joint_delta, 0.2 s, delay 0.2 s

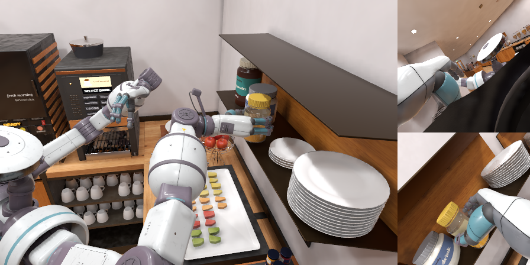R joints 25 117 20 117 48 -77 163, 643 -552 702, 98 -8 -18, -9 -100 -1, 74, tips 21 10 153, 29 105 155, 5 105 155. L joints 109 11 -49 79 164 -103 -52, 477 -73 607, -60 -22 -77, 73 26 -64, 100, tips 22 2 154, 30 -118 155, 6 -118 155. Torso joints 511. Camera -111 -856 1110, 70 50 -51, 58 -81 1

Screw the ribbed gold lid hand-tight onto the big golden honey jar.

R403524522399472560514485t505535495i500478498m500489499 L500501501503501502501501t500500500i500499500m500500500
